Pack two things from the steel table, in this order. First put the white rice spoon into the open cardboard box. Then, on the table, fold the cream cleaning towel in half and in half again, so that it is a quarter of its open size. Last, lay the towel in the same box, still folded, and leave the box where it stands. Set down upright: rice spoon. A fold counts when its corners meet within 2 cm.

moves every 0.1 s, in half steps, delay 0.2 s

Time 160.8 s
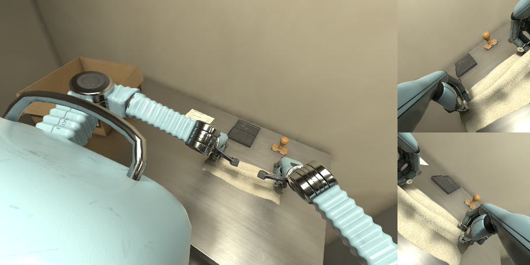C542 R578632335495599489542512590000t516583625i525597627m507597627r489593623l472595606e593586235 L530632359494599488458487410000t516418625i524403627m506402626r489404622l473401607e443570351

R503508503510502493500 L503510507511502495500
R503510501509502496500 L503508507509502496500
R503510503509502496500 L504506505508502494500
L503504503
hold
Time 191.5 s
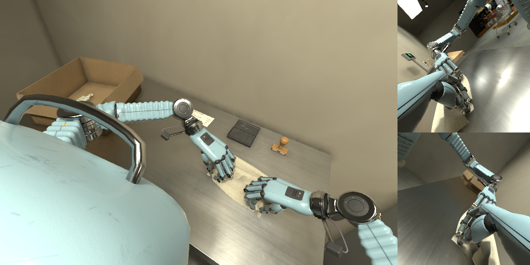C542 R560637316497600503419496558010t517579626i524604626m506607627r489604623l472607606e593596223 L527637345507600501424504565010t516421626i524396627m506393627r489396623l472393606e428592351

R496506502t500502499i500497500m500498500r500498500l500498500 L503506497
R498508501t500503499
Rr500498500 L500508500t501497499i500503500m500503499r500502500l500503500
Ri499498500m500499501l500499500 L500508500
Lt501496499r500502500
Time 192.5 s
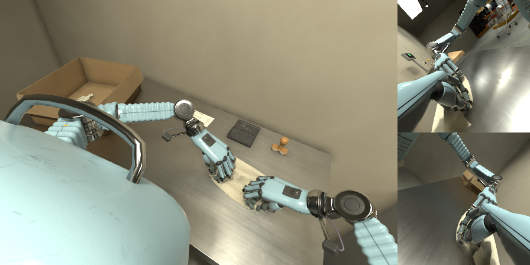C542 R559637316497600503419496558001t516582625i524598627m506600626r489597623l472600606e593597223 L528637344507600501424505565000t516417625i525402626m506401627r489405623l473403607e429592351

hold
R500506500 L500508500
R500488500 L500488500t501495498
R503464501500498500500 L499464503
R506440508500496500500 L501438506500498500500m500502499l500501500
R509428516500494500500 L501426513501494502500
R511424521500494500500 L503424516499492503500m500502500e503454503
R514424522499494498500 L504424518499492503500e505454502
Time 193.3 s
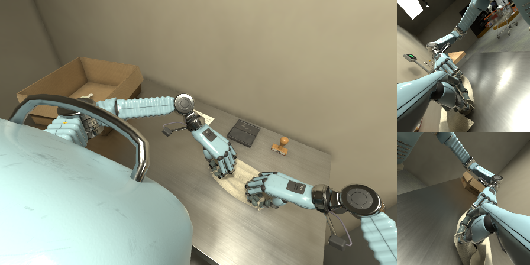C542 R560630317497600502418496557001t516582625i524598627m506600626r489596623l472600606e593594225 L528630345507600501424505565000t516417625i524402627m506402627r489406623l473403607e429589351

R512432519499494498500 L502434514e507464501
R509448516498494501500 L503448512500496500500r500501500e504474500
R506472508 L501470508
R501490502 L501490502500498500500
hold
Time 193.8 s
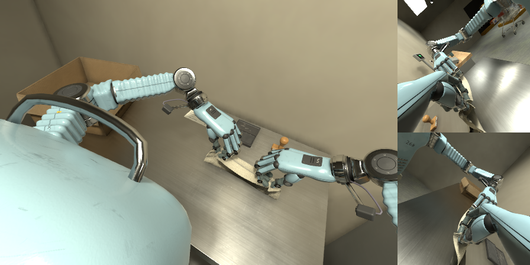C542 R563612322497600501414496552001t516582625i524598627m506600626r489596623l472600606e593587235 L529612349505600501420503560000t516417625i524402627m506402627r489406623l473404607e430578352

L499500498
hold
hold
hold
hold
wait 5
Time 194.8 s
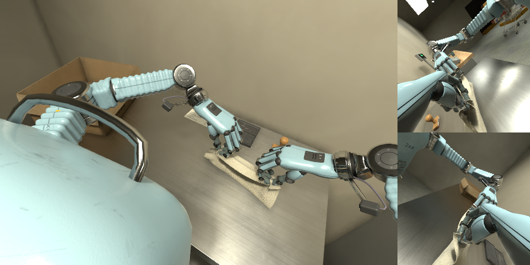C542 R563610323496600501414496551001t516582625i524598627m506600626r489596623l472600606e593587236 L529610350505600501420503559000t516417625i525402627m506402627r489407622l473404607e430578352

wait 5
R499474498500498500500 L497474497500498500500
R498448496500496500500 L492448492500496500500
R496426495501494497500e498462516 L489426490500496500500
R496414495501494497500e497454523 L488416488500494500500
R496408495500494500500e494456527 L488408488500494500500
R495410493498492501500e491458530 L486408489500494500500
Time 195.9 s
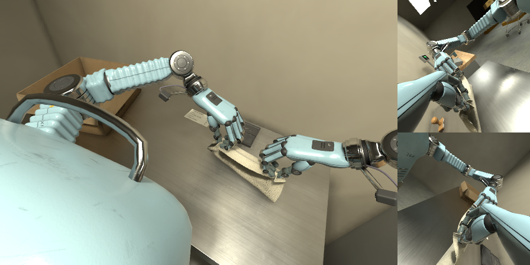C542 R563598322497600502413497548001t516582625i524598627m506600626r489596623l472600606e593582238 L528598348505600501418503557000t516417625i525402627m506402627r489407623l473404607e429573352

R496412495500494500500e491456528 L488412488500494500500
R496416495500494500500 L489418490500494500500
R498432495 L492430491500494500500
R498452496500496500500 L492452492
R499476498 L497476497
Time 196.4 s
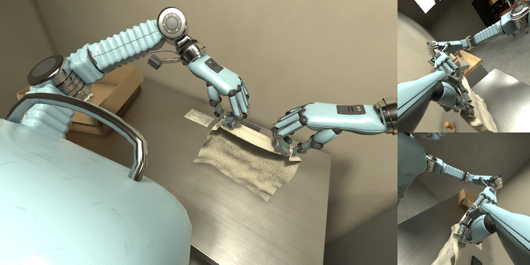C542 R562574321497600501410496543001t517582625i524598627m506600626r489596623l472600606e591570246 L525574345505600502415503552000t516417625i525402627m506402627r489407623l473404607e427561350

L497492499
R500500500
hold
L500500500
hold
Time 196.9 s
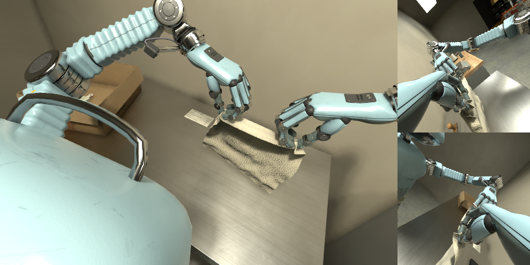C542 R562570321497600501409496542001t517582625i524598627m506600626r489596623l472600606e589567249 L524570344505600501414503551000t516417625i525402627m506402627r489407623l473404607e428558349

hold
hold
hold
hold
hold
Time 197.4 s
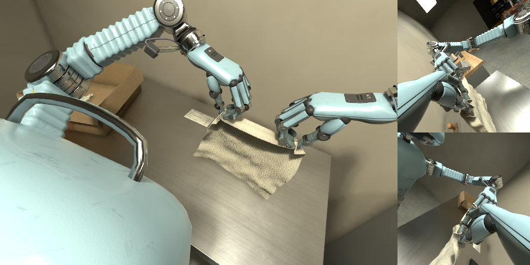C542 R562570321497600501409496542001t517582625i524598627m506600626r489596623l472600606e589567249 L524570344505600501414503551000t516417625i525402627m506402627r489407623l473404607e428558349

hold
hold
hold
hold
hold
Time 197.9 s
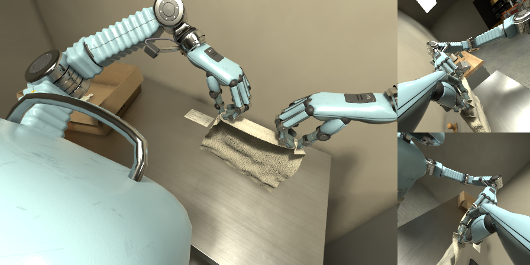C542 R562570321497600501409496542001t517582625i524598627m506600626r489596623l472600606e589567249 L524570344505600501414503551000t516417625i525402627m506402627r489407623l473404607e428558349

hold
hold
hold
hold
hold
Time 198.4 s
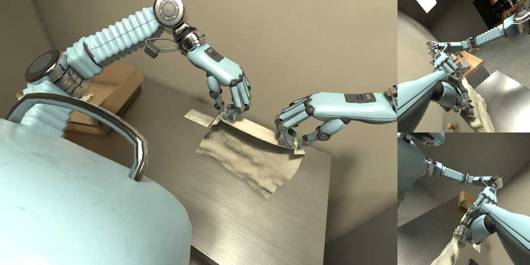C542 R562570321497600501409496542001t517582625i524598627m506600626r489596623l472600606e589567249 L524570344505600501414503551000t516417625i525402627m506402627r489407623l473404607e428558349

hold
hold
hold
hold
hold
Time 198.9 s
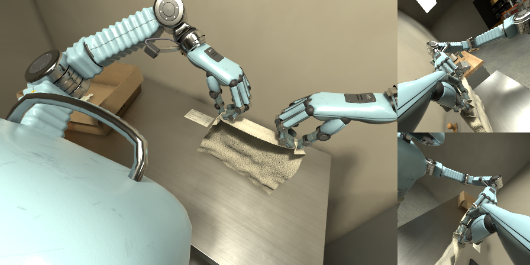C542 R562570321497600501409496542001t517582625i524598627m506600626r489596623l472600606e589567249 L524570344505600501414503551000t516417625i525402627m506402627r489407623l473404607e428558349

hold
hold
hold
hold
hold
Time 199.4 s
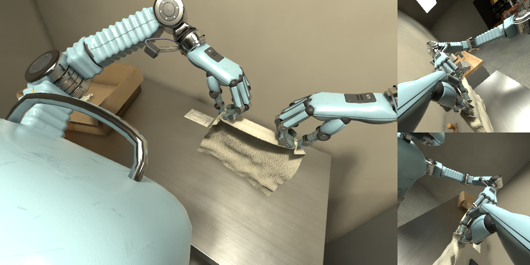C542 R562570321497600501409496542001t517582625i524598627m506600626r489596623l472600606e589567249 L524570344505600501414503551000t516417625i525402627m506402627r489407623l473404607e428558349

hold
hold
hold
hold
hold
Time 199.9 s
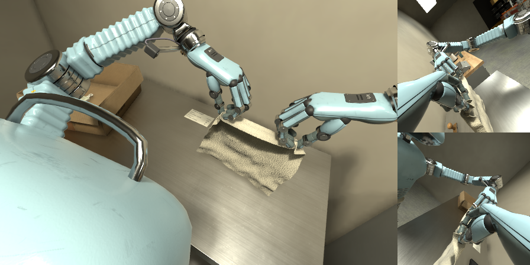C542 R562570321497600501409496542001t517582625i524598627m506600626r489596623l472600606e589567249 L524570344505600501414503551000t516417625i525402627m506402627r489407623l473404607e428558349

R489502481499502498500 L488508483500498500500e481496497
R479506461499506498500 L478516464e458502494
R469508444502508499500 L465522445500496500500e448504492
R463512435500510500500 L461526436500496500500e440502487
R466516443498510501500 L464528444498496501500
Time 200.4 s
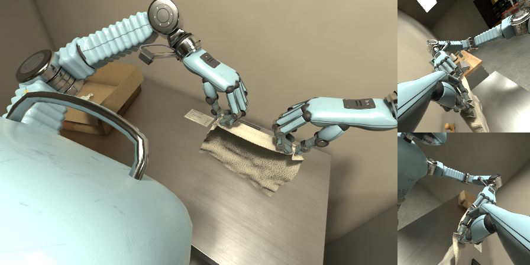C542 R559571316498600501411497545001t517582625i524598627m506600626r489596623l472600606e591568244 L521572339505600502414503550000t516417625i525402627m506402627r489407623l473404607e424558348

R474514457501508502500 L473524457498496501500
R490514482501508502500 L489520485498496501500
R509514511498508501500 L506516515500496500500
R532522554498510501500 L530522554
R552530589500510500500e497512563 L552532589
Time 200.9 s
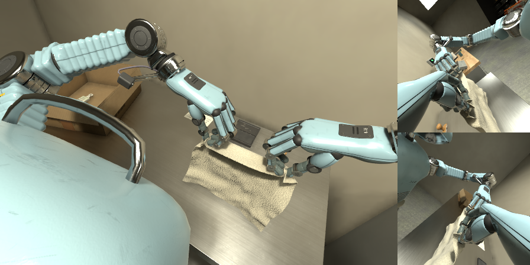C542 R553575305498600502415497552001t517582625i524598627m506600627r489596623l472600606e593569227 L515578329505600502412503546000t516417625i525402627m506402627r489407623l473404607e412559346

R575544620500508500500e488514593 L573546621e586532526
R588556641500508500500e476516620 L585558640e614530520
R582580637502508499500e466522617 L582580637e618540514
R571604617501508497500e461526605 L569602618e611548504
R551604582e465524579 L550600583
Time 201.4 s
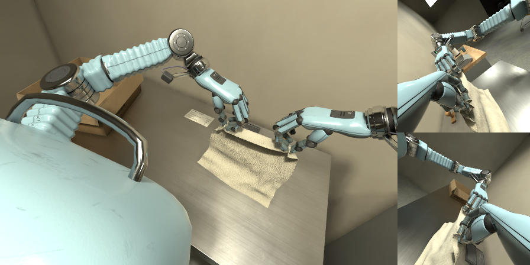C542 R570586335496600501419496558001t517582625i524598627m506600627r489596623l472600606e591573247 L533590358504600500412504546000t516417625i525402627m506402627r489407623l473404607e431566351

R533588551 L530586553
R518560525 L514560527
R507536510 L505534511
R503516503 L502516504
hold
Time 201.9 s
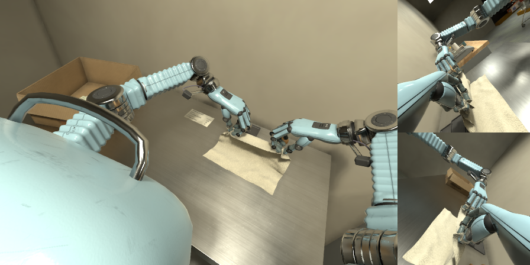C542 R580609351497600501420496560001t517582625i524598627m506600627r489596623l472600606e582579267 L543613375505600501411504546000t516417625i525402627m506402627r489407623l473404607e452577350

hold
L497498499
hold
hold
hold
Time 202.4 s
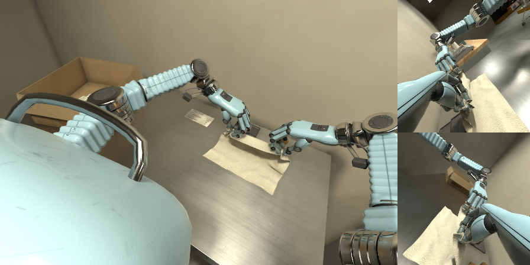C542 R581611351497600502420497561001t517582625i524598627m506601627r489596623l472600606e582580267 L543614375505600502411503546000t516417625i525402627m506402627r489407623l473404607e452578350

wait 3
R486504484500498500500 L485504487500502500500
R474510470500496500500 L474510474500504500500
R470516465500494500500 L468516468500504500500
R470522467500494500500 L471520469500504500500
R474532470500494500500 L476528476498504501500
R478536475501494502500 L478532479e470510502
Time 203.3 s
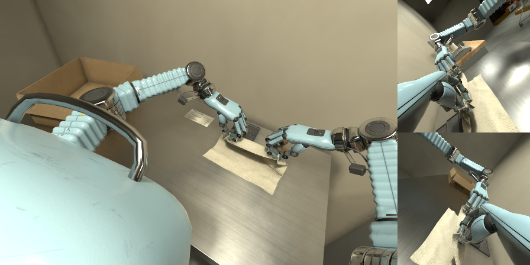C542 R576612347498600502419497559001t517582625i524598627m506601627r489596623l472600606e586584260 L539616371505600502412503548000t516417625i525402627m506402627r489407623l473404607e444580352

R480540480 L481534482500502500500
R482540484498496501500 L482534484500504500500
R485538487498494501500 L485530487
R487538490 L489528490
R490536491500496500500 L492526492500502500500
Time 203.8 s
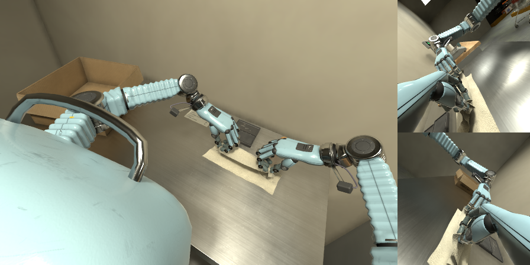C542 R570622341498600502417497555001t517582625i524598627m506600627r489596623l472600606e588591253 L533625366505600502413503550000t516417625i525402627m506402627r489407622l473404607e436584352

R492530492 L492524492
R496516495500498500500 L496514495
hold
hold
R500500500
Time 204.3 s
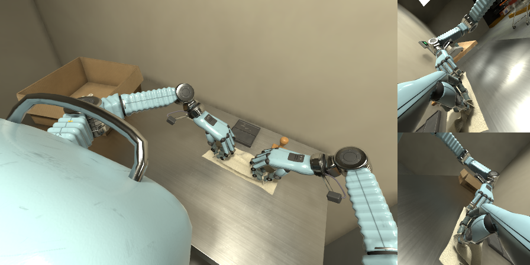C542 R568631339497600502415497552001t517582625i524598627m506600627r489596623l472600606e588596251 L531631364505600501414503551000t516417625i525402627m506402627r489407622l473404607e433588352

Re502494499
hold
hold
hold
hold
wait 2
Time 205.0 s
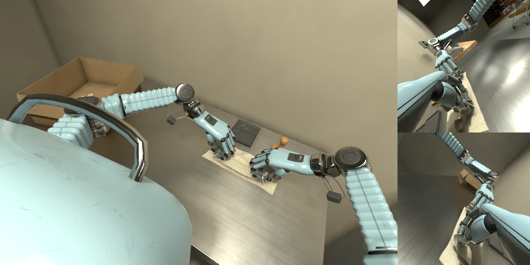C542 R568631339497600501415497552001t517582625i524598627m506600627r489596623l472600606e588595251 L531631364505600501414503551000t516417625i525402627m506402627r489407622l473404607e433588352

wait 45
R504478500500510500500 L499478498500496500500
R507454501500518500500 L499452498500492500500
R505420498 L498420496500494500500
R502394495 L499400494e498446501
R500378489 L498386490e502436499
R496374480 L494380481e501438497
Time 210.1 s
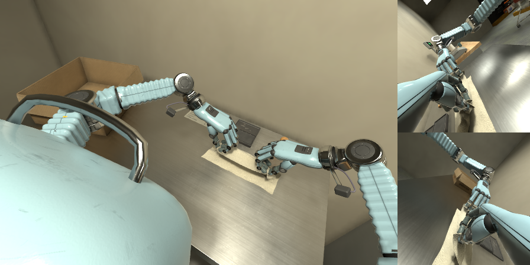C542 R569618339497600502419497559001t517582625i524598627m506600627r489596623l472600606e590591249 L531618363505600501412503548000t516417625i525402627m506402627r489407623l473404607e432584352

R489376470500496500500 L487380471500502500500e496442495
R481382461500494500500 L482388460e490444493
R471394445500492500500 L471402445500502500500
R461410425500492500500 L461416425500504500500
R452432410500494500500 L452438410
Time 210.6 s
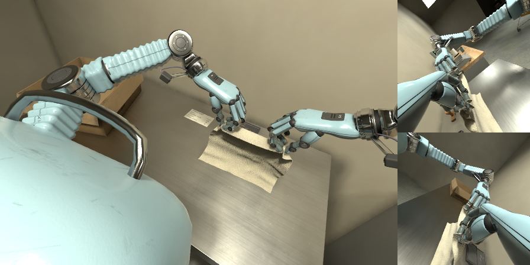C542 R566585332498600502417497556001t517582625i524598627m506601627r489596623l472600606e590575249 L528587356505600502413503548000t516417625i525402627m506402627r489407623l473404607e431567351

R444452398498494501500e513480420 L447456399e435470481
R442474392e511484406 L442478392e429476477
R443492394499496503500e505492402 L440494393e430488476
R446508408e498494407 L446508406e437492475
R454518424e494492415 L454516424e446494476
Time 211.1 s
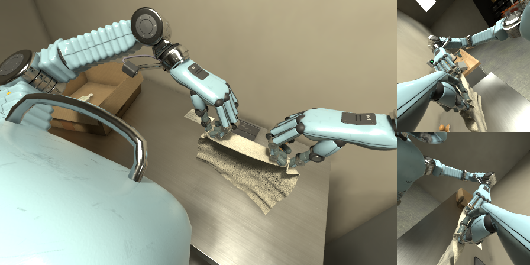C542 R552571306498600502415497552001t517582625i524598627m506600627r489596623l472600606e593568231 L514574330505600502413503550000t516417625i525402627m506402627r489407623l473404607e415558346

R468520446498496501500e492492436 L468520446
R482518469 L482520469
R499518498 L499518498
R515520524499500503500 L515518524
R533524555499502503500 L533524555
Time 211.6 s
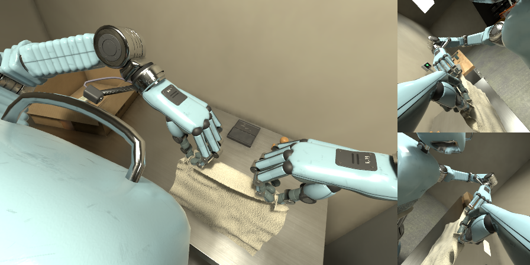C542 R543575291498600502414497551001t517582625i524598627m506600627r489596623l472600606e591565211 L505578314505600502413503550000t516417625i525402627m506402627r489407623l473404607e402556341

R548530579 L546530580
R563540603500502500500 L561542604e561530530
R571550617499504498500e500532600 L569552618
R571560617501506497500e493530593 L569560618
R565566609501508497500e487528584 L566566611502498499500
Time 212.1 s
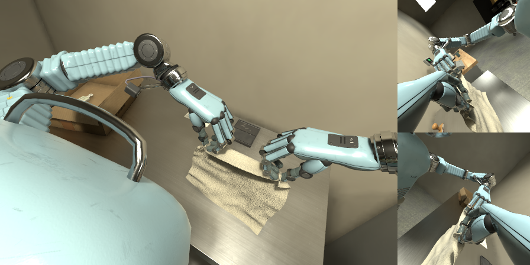C542 R555584311496600501414496552001t517582625i524598627m506600627r489596623l472600606e594573226 L517587334504600501414503550000t516417625i525402627m506402627r489407623l473404607e412563347

R560570598501512497500e485524574 L559570601502494499500
R556572589503514497500e483524562 L553572590
R550568579503512497500e480524559 L546568580504494498500
R543564568503510497500e478518555 L539564570
R536558558501510497500 L533556560504496500500
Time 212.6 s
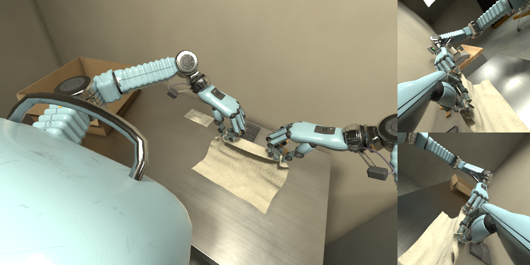C542 R572602338497600501419497559001t517582625i524598627m506601627r489596623l472600606e590580250 L534605362504600500413504548000t516417625i525402628m506402627r489407623l473404607e434573352

R532548549501510497500 L529546551503496501500
R524534535 L521534537
R516524521503504497500 L512522523
R504514505 L502512505504498498500
R496508491502500499500 L495506493
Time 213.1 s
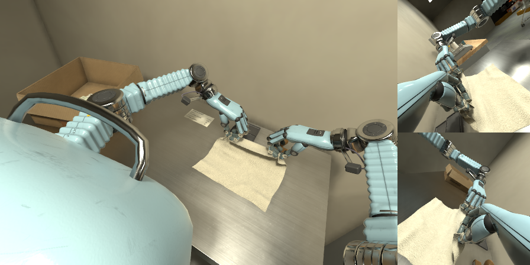C542 R580615352497600501423497564001t517582625i524598627m506601627r489596623l472600606e584584264 L542618375504600500411503546000t516417625i525402628m506402627r489407623l473404607e450580351

R495502489 L492502492
hold
R501500497
hold
hold
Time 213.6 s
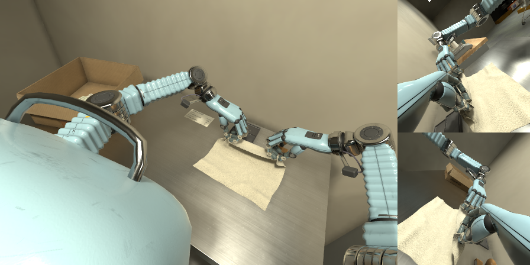C542 R579617351498600502423497564001t517582625i524598627m506601627r489596623l472600606e584586263 L542620375505600501411503546000t516417625i525402628m506402627r489407623l473404607e449582351

hold
Li499505498
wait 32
R486498484500498500500 L485496485500502500500
R472498466500494500500 L470496467500504500500
R464500457500494500500 L462500458500506500500
R463504455500494500500 L461506456500506500500
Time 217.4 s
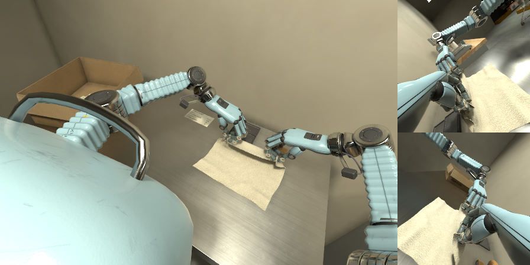C542 R578617349498600502422497563001t517582625i524598627m506601627r489596623l472600606e585586261 L540620373505600502412503546000t516417625i524402627m506402627r489407623l473404607e447582351

R463512455500494500500e518510451 L464510459498506501500e448502501
R464518457501494502500e514510452 L464514459498506501500e452502501
R466522458499494503500 L465518461500506500500e455506498
R467526460498494501500 L467522464500506500500
R470528465500494500500 L471524469498506501500
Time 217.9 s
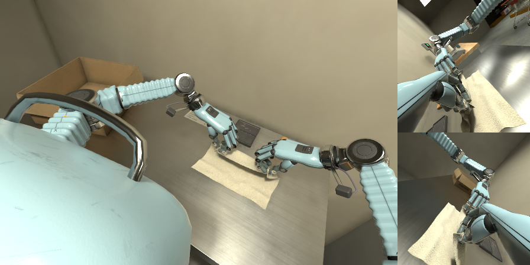C542 R568620337498600502419497558001t517582625i524598627m506601627r489596623l472600606e590590248 L530622361505600502414503551000t516417625i524402627m506402627r489407622l473404607e433583352

R473530468501494502500 L474524470498506501500
R479530472 L480526474
R481530476 L484524479500504500500
R484528479 L486522482
R488524481 L486520484498502501500
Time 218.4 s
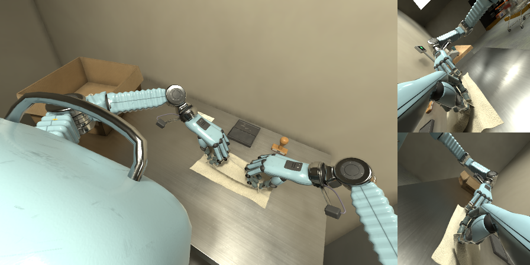C542 R560628329497600502417497555001t517582625i524598627m506600627r489596623l472600606e592594239 L524629354505600501416503555000t516417625i524402627m506402627r489407623l473404607e424586351

R493514490 L492512491
hold
hold
R497498499
hold
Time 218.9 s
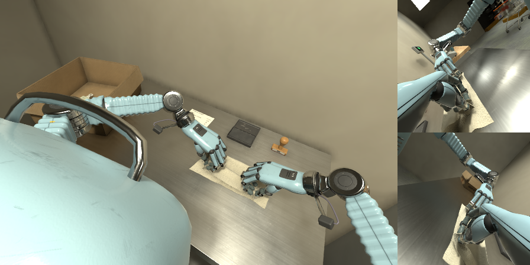C542 R558633326497600502417496555001t517582625i524598627m506600627r489596623l472600606e592597235 L521632351504600501417503556000t516417625i524402627m506402627r489407623l473404607e421588350

hold
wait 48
R498508501 L498504501
R497516503 L496508502499496498500
R496518506501498502500 L495508502
R495514504501496502500 L494504501499496498500
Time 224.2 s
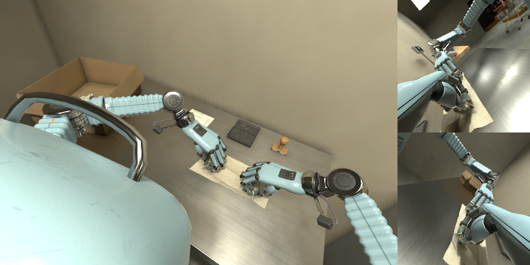C542 R558634327497600502417496555001t517582625i524598627m506600627r489596623l472600606e592597235 L521633351505600501417503555000t516417625i524402627m506402627r489407623l473404607e421588350

R496510502501496502500 L496504500499496498500
R498506501501496502500 L497504499499496498500
L497500493499496498500
L494500485
L493500484e488492499
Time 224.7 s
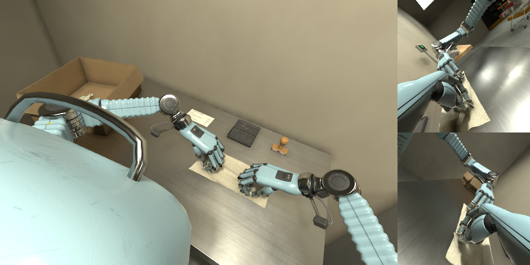C542 R557637328495600503415494552001t517582625i524598627m506600626r489596623l472600606e591600237 L520634351506600500415505552000t516417625i524402627m506402627r489407623l473404607e418590350

L493502484
L494502487
L497502488
hold
hold
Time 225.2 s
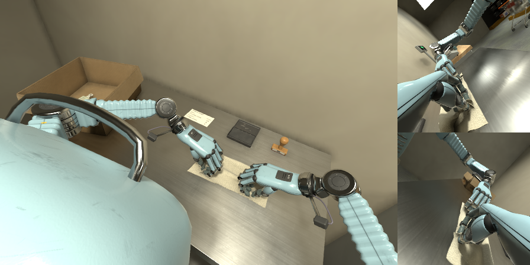C542 R557636328495600503415494552001t517582625i524598627m506600626r489596623l472600606e591600237 L519635348507600500414506551000t516417625i524402627m506402627r489407623l473404607e415588349

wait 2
R500502500503496501500 L498504496499494498500
R498504501503494503500 L497510493499486498500
R498504501 L496510495
R500504500 L497506499500496500500
R502504499 L499504503t501498499i500503499m500501499r500498500l500498500
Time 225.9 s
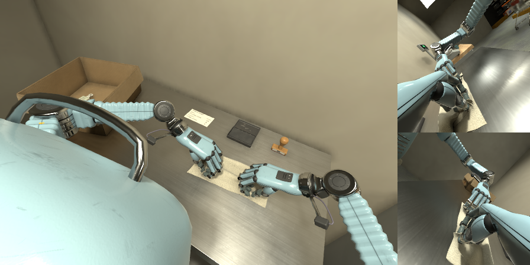C542 R557637328494600504414493550000t517582625i524598627m506600626r489596623l472600606e590601237 L519636346507600500412507547000t516417625i524402627m506402627r489407622l473404607e413589348

R504504498 L495502502t500504501i500498500m500497500r500493500l500493500
R505504498499498498500 L493502503t500509502i500495501m500495500r500490500l500490500
R507504497t500502499 L493502503501498502500i500494500m500495500r500491500l500491499
R507504497499496498500t500499500i500501500m500501501r500503500l500502500 L493502503501496502500t500511501i500493500m500495500r500493500l500493499
R507504497t500493502i501506500m500506501r500509500l500508500 L495502502501496502500t500512502i500491500m500494500r500493500l500494500
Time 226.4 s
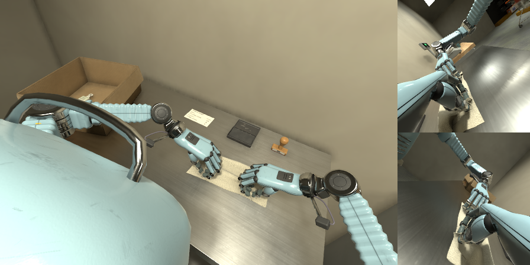C542 R558637328494600504413493549000t517582625i524598627m506600626r489596623l472600606e590601238 L518637347508600500411507545004t516420626i524400627m506399627r489400623l473397607e411589348

R507504497498496501500t500491503i501509501m500508501r500512500l500512500 L495502502501496502500t501508502i500494500
R507504497497496499500t499487504i501511501m500509501r500511500l500511500 L493504503501496502500t501508500i500496500m500495500r500495500l500495500
R507504497499496498500t500485500i500508500m500506500r500507500l500508500 L493504503500496500500t501506497
R507506497499496498500t500488498i500506500m500505500r500506500l500505500 L492504501500496500500t501502497i500498500m500496500r500496500l500496500
R507506497499496498500t501493497i500504500m500504500l500504500 L494502501501496502500t501503499i500497500m500496500r500496500l500496500
